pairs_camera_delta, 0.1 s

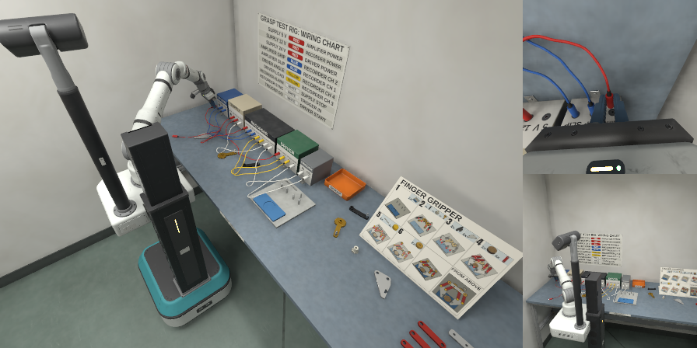R -315 -449 1886, 27 55 79, -59 -55 59, 13. Base. Camera 1015, 1 -73 -68

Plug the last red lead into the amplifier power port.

position x=+6 y=-5 z=+5 rotation rx=+0.2 ry=+0.0 rz=-0.1 grip=-13
